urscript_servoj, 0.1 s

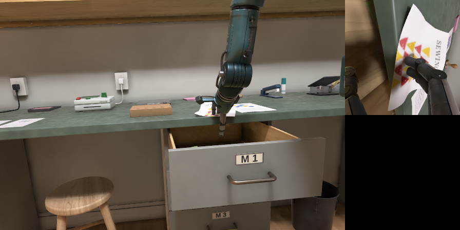R joints -78 40 61 110 -137 46 173, 501 318 191, 79 -1 -61, 61 -2 79, 71, tips 0 -75 116, 10 9 123, -10 11 124. Torso joints 654. Camera -228 532 336, 98 -8 -18, -9 -99 -5
servoj([-1.3541, 0.6951, 1.0660, 1.9136, -2.3856, 0.7943, 3.0179])
rq_move(85)
set_thumb([0.000, -0.075, 0.116])
set_index([0.010, 0.009, 0.123])
set_middle([-0.010, 0.011, 0.124])
set_torso([0.654])

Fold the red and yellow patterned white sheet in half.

servoj([-1.5542, 0.9379, 1.1318, 1.8318, -2.4405, 0.8498, 3.0122])
rq_move(88)
set_thumb([0.000, -0.075, 0.115])
set_index([0.010, 0.008, 0.123])
set_middle([-0.010, 0.009, 0.123])
